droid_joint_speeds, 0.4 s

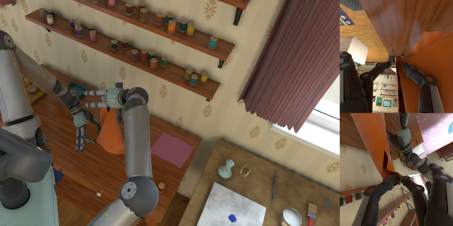R joints 124 -14 -94 70 -22 45 34, 357 391 1227, -34 71 -61, -94 -22 27, 0, tips 0 -6 145, 23 78 145, 0 6 149, -23 78 145. L joints 13 141 -69 136 15 35 -24, 313 392 974, 43 -56 -71, 80 59 1, 23, tips 0 22 145, 23 -99 132, 0 -19 147, -23 -100 131. Torso joints 678. Camera 225 -409 2016, 33 61 -72, 93 -33 15

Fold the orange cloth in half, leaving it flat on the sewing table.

[0.00, 0.00, 0.00, 0.00, 0.00, 0.00, 0.00, 1.00, 0.000, 0.000, 0.000, 0.000, 0.000, 0.000, 0.000, 0.000, 0.000, 0.000, 0.000, 0.000, 0.00, 0.00, 0.00, 0.00, 0.00, 0.00, 0.00, 0.94, 0.000, -0.013, 0.000, 0.000, 0.000, 0.000, 0.000, 0.016, 0.000, 0.000, 0.000, 0.000, 0.000]
